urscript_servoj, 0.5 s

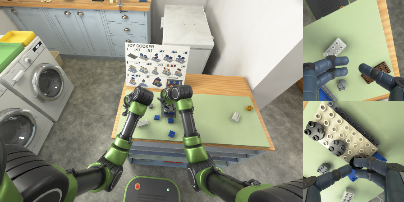R joints -17 11 105 20 -80 151, 551 -39 75, 3 1 -100, -66 -75 -3, 3, tips 0 -11 127, 12 9 129, -12 9 129. L joints -21 7 113 -43 -109 -114, 485 142 86, 0 0 -100, 45 89 0, 18, tips 0 18 129, 12 -17 130, -12 -17 130. Torso joints 679. Base. Camera 105 7 793, 56 5 -83, 9 -100 0
servoj([-0.2944, 0.1971, 1.8321, 0.3530, -1.3906, 2.6301]) # right
rq_move(249) # right
set_thumb([0.000, -0.011, 0.127]) # right
set_index([0.012, 0.009, 0.129]) # right
set_middle([-0.012, 0.009, 0.129]) # right
servoj([-0.3692, 0.1170, 1.9748, -0.7478, -1.9025, -1.9875]) # left
rq_move(218) # left
set_thumb([0.000, 0.018, 0.129]) # left
set_index([0.012, -0.017, 0.130]) # left
set_middle([-0.012, -0.017, 0.130]) # left
set_torso([0.679])
set_base([0.000, 0.000, 0.0000])

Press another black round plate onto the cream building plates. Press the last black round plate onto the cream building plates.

servoj([-0.2950, 0.2143, 1.7774, 0.3467, -1.3958, 2.6303]) # right
rq_move(251) # right
set_index([0.012, 0.010, 0.130]) # right
servoj([-0.3683, 0.1194, 1.9711, -0.7471, -1.9018, -1.9877]) # left
set_middle([-0.012, -0.017, 0.131]) # left
